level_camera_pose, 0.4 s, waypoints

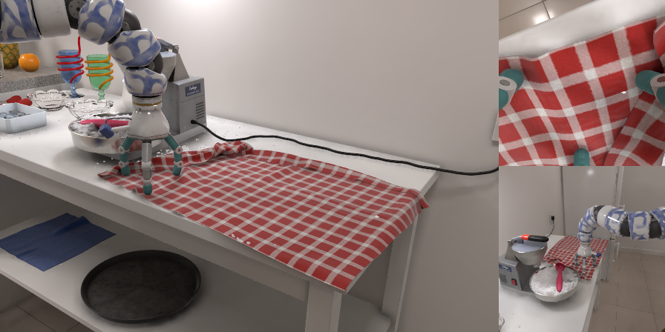R -202 390 934, 0 100 1, -11 -1 99, 113, tips 0 -68 147, 56 32 148, -53 30 148. Camera 406, 1 36 93, 100 -3 0
R449598483500600501489499599113t500500500i500500500m500500500

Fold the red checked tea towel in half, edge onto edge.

R450599483500600501489499599142t500485498i517510499m474515495
